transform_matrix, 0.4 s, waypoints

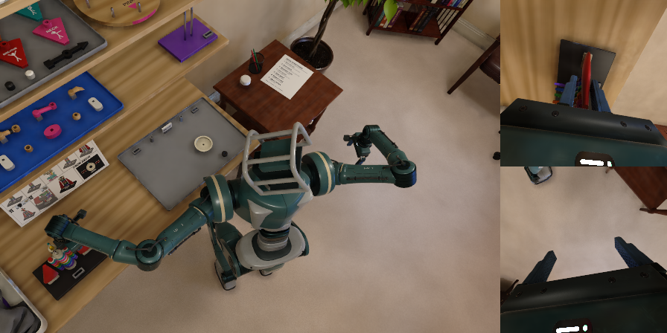R 169 -518 74, 0 0 -100, 99 -17 0, 110. L 57 744 130, 0 0 -100, -87 -50 0, 26. Base. Camera -429 440 1553, 39 -27 -88, -31 -94 15
right matrix: 0.172 0.985 0.002 0.169 0.985 -0.172 0.000 -0.518 0.001 0.002 -1.000 0.074; gripper: 0.110
left matrix: 0.501 -0.865 -0.002 0.057 -0.865 -0.501 -0.002 0.744 0.001 0.003 -1.000 0.130; gripper: 0.026
base: 0.000 0.000 0.000

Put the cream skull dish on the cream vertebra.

right matrix: 0.172 0.985 0.003 0.169 0.985 -0.172 0.000 -0.518 0.001 0.002 -1.000 0.074
left matrix: 0.501 -0.865 0.004 0.064 -0.865 -0.501 -0.004 0.730 0.005 -0.001 -1.000 0.139
